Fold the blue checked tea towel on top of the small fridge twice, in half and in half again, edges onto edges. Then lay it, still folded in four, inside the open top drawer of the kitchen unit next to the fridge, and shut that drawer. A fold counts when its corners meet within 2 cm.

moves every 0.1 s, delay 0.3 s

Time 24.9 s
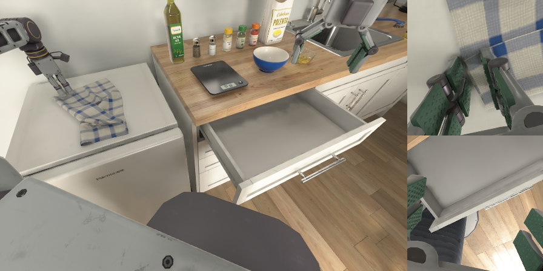C550 R569550350500600500594500466112e622535275 L349610409500600500572500431025e374538311

L501500497
hold
L500501498
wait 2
L501501498500500500483
hold
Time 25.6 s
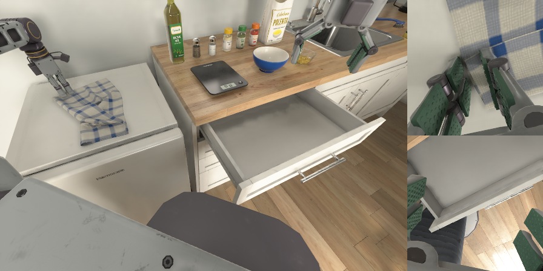C550 R569550350500600500594500466112e622535275 L349610409500600500572500431025e374538312

hold
L500500497
hold
hold
hold
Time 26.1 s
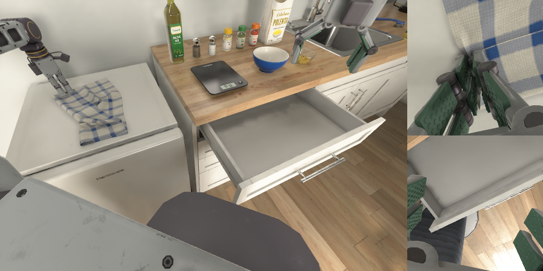C550 R569550350500600500594500466112e622535275 L349610409501600500572499431007e374538312

L501498498500500500495
hold
L500499497
hold
hold
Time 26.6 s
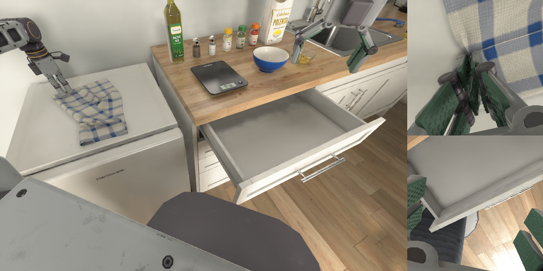C550 R569550350500600500594500466112e622535275 L349610409500600500572499431005e374538312

L501499498
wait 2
L503491496
L504484494
L505480494501500501500
L505482494
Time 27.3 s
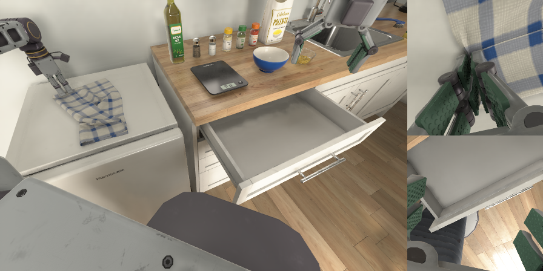C550 R569550350500600500594500466112e622535275 L349610409500600500572499431004e374538312

L504489495
L502495497
hold
hold
hold
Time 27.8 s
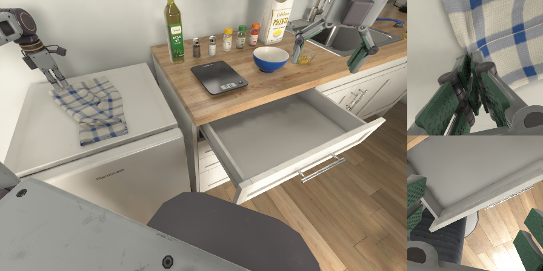C550 R570550350500600500594500466112e622535275 L351603407500600501572501431004e371537307

L499504496
L497510495500500500500
L497512495
L498510495
L499506496
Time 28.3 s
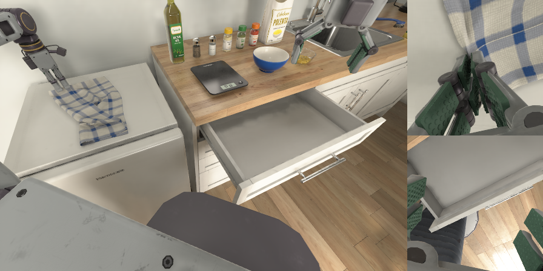C550 R569550350500600500594500466112e622535275 L351604407500600500572500431004e371537307

hold
hold
hold
hold
hold
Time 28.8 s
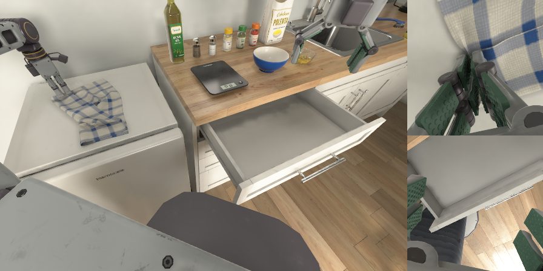C550 R569550350500600500594500466112e622535275 L350610406500600500572500431004e370539307

L501497498
hold
L501497497500500500500
hold
hold
L501498498500500500522
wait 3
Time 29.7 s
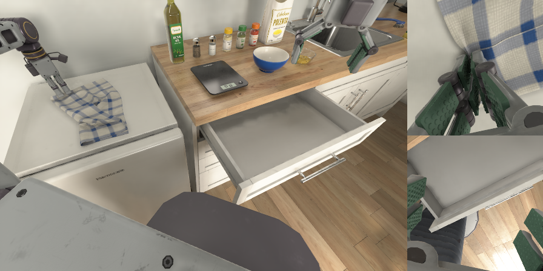C550 R569550350500600500594500466112e622535275 L350609406500600500572500431004e370539307

hold
L500497498
hold
L500496498
L500493498
L500489499
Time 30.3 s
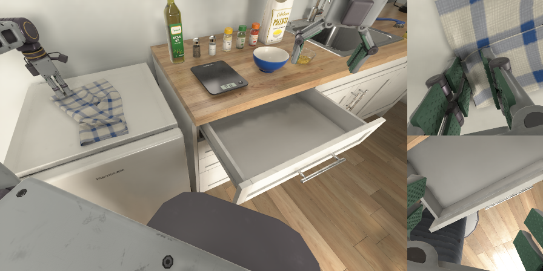C550 R569550350500600500594500466112e622535275 L350609406500600500572500431026e370539307

L500487499
L500491498
L500495498
hold
hold
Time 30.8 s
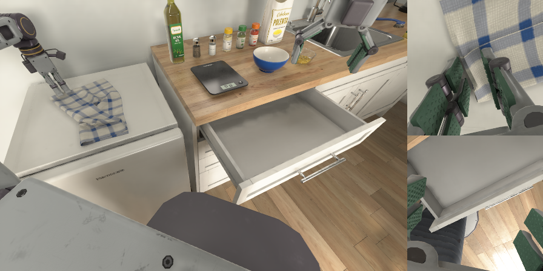C550 R569550350500600500594500466112e622535275 L349606406500600500572500431026e370538307

L501498498500487500500
L500498498500474500500
L500497498500466500500e507490506
L501497498500462500500e509485507
L501496498500460501500
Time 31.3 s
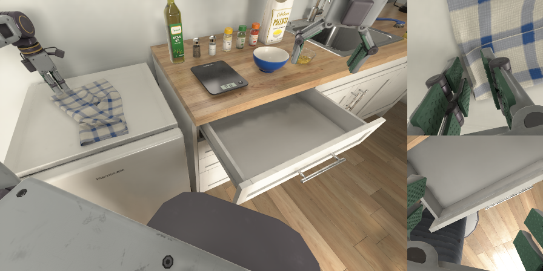C550 R569550350500600500594500466112e622535275 L349605406500600500581500441026e371538307

L501498498500459501500
L501499498500459500500e506495504
L500498498501460500500
L500497498500460500500
L501498497500462500500
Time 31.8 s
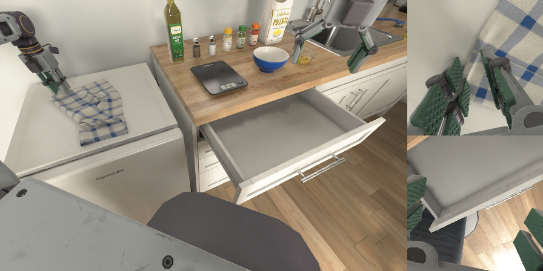C550 R569550350500600500594500466112e622535275 L349605406500600499599500512026e372533309

L501498498500467500500
L505497500500476500500
L513497503
L515497504501498501500
L508497501
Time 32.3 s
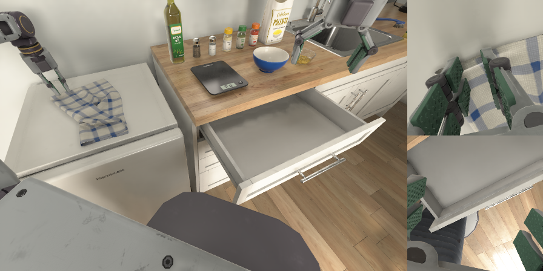C550 R569550350500600500594500466112e622535275 L349606406500600500569500572026e374531309

hold
hold
hold
L506501492498496501508
L511504486496493502500
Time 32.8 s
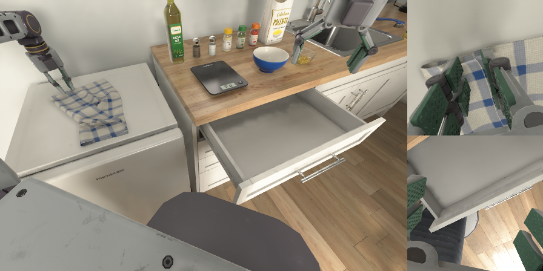C550 R569550350500600500594500466112e622535275 L353605408499600500565500576026e375530310

L509504488497494502500
L505504493498497501500
L503504497
L502503498500499500500
L501502498
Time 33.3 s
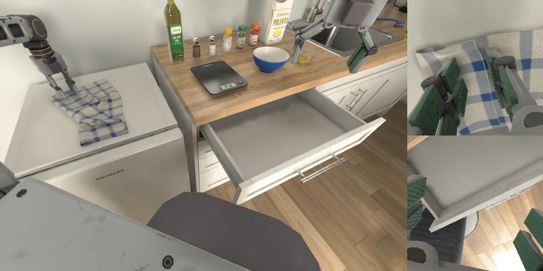C550 R569550350500600500594500466112e622535275 L356608405497600496559505580034e373530309

L500501497
L500500498
hold
hold
hold
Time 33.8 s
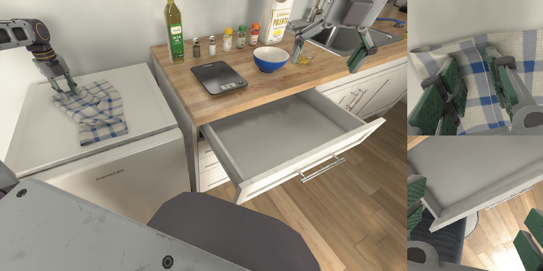C550 R569550350500600500594500466112e622535275 L356610404497600496558505581034e374530309

hold
hold
L501500497
hold
L500501498
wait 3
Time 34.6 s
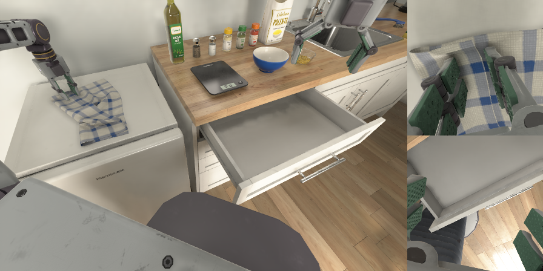C550 R569550350500600500594500466112e622535275 L356610405497600496558505581034e373530309

L500501497500501500500
L500501497501501499500
L501501498502500499500
hold
L500501497
hold
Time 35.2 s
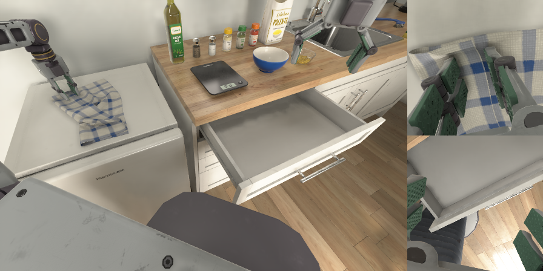C550 R569550350500600500594500466112e622535275 L356610405498600497559503581034e373531308

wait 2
L500501497499500500490
L500501497499500500490
L500501497500500501490
hold
L500501497
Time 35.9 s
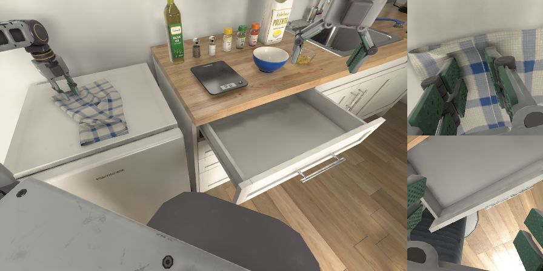C550 R569550350500600500594500466112e622535275 L356610405499600498559502581034e372531308

L500501497499500500490
L500502497499500500490
L500501497500500500490
hold
hold
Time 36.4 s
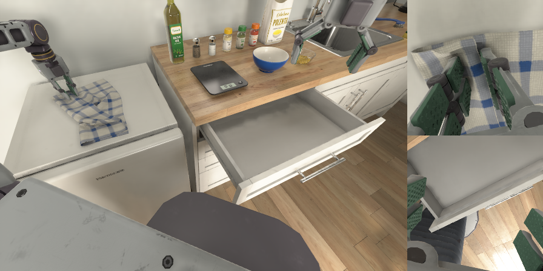C550 R569550350500600500594500466112e622535275 L356610405499600498559502581025e372531308

L500502497
L500501498499500500492
hold
hold
L501501497500500500495
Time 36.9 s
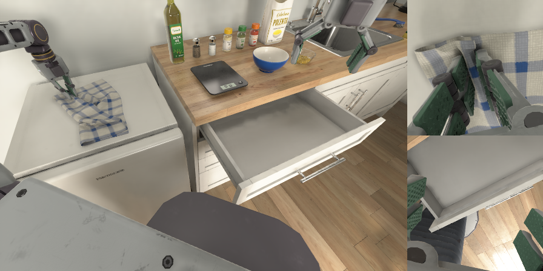C550 R569550350500600500594500466112e622535275 L356611405499600498559502581015e372531308

L501501497500500500495
L500501497500500500505
hold
L500502497500500500497
hold
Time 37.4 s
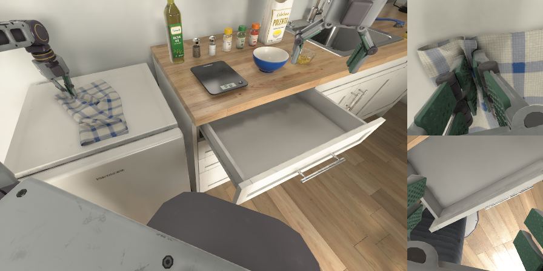C550 R569550350500600500594500466112e622535275 L356611405499600498559503581008e373531308

hold
L501501497
hold
hold
hold
L501499497501500500495
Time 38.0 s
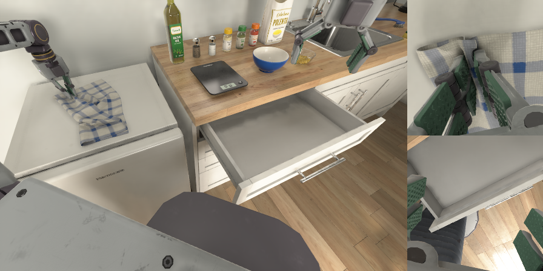C550 R569550350500600500594500466112e622535275 L356611405498600498559503581010e372531308

L501501497501500499495
L500501497501500499495
hold
hold
hold
L500501497500500500530
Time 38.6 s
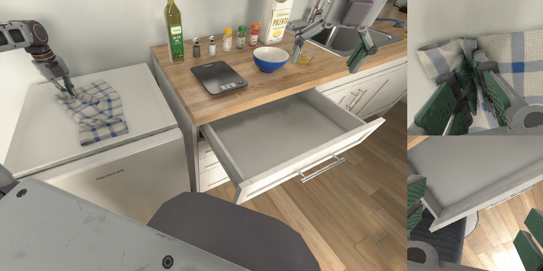C550 R569550350500600500594500466112e622535275 L356611405499600499559501581008e372531307

hold
hold
L500501497
hold
hold
hold
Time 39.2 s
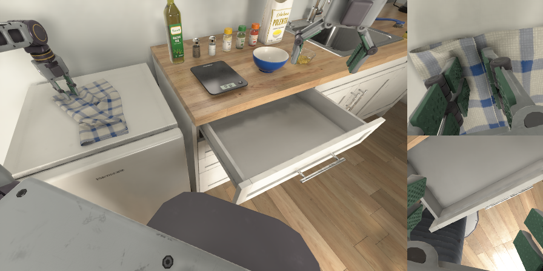C550 R569550350500600500594500466112e622535275 L356610405499600499559501581037e371531307

hold
L500499498501500499500
L500499497503500498500
hold
hold
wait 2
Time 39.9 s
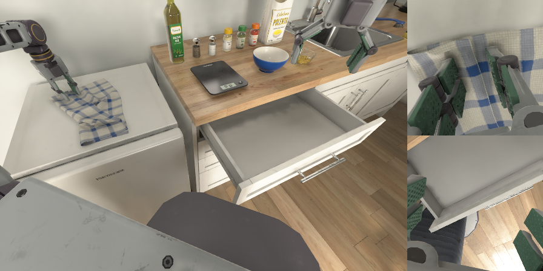C550 R569550350500600500594500466112e622535275 L356610405501600501559498581039e370532305

hold
hold
L500502497499500500500
L500504498497500502500
L500504498497500502500
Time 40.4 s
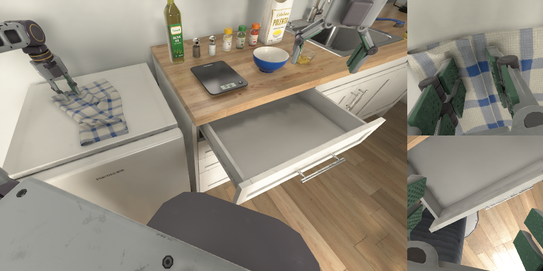C550 R569550350500600500594500466112e622535275 L356610405501600502559498581039e370532305

L500503498
hold
hold
L500503497
hold
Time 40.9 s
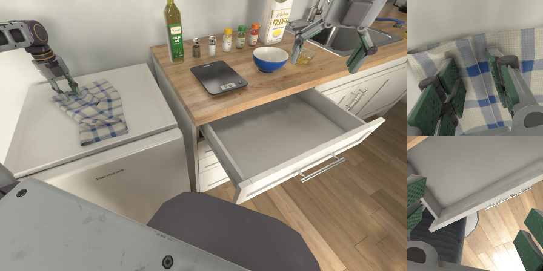C550 R569550350500600500594500466112e621535275 L356610405499600499559501581039e372531308

hold
L500502497499500500515
hold
hold
hold
hold
